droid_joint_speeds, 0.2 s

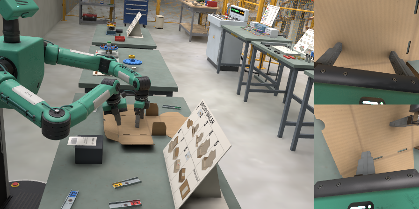R joints 75 34 -77 106 -107 81 -28, 588 -69 55, 20 23 -95, 96 12 23, 0. L joints 79 18 -82 74 78 -91 49, 681 62 15, 1 0 -100, 11 99 0, 110. Torso joints 581. Base. Camera 782 -1588 760, -1 93 -36, 100 4 8

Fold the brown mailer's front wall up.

[0.10, -0.08, -0.17, 0.68, -0.42, 0.33, 0.66, 1.00, 0.00, -0.01, 0.00, -0.01, 0.00, 0.00, 0.00, 0.00, 0.000, 0.000, 0.000, 0.00]
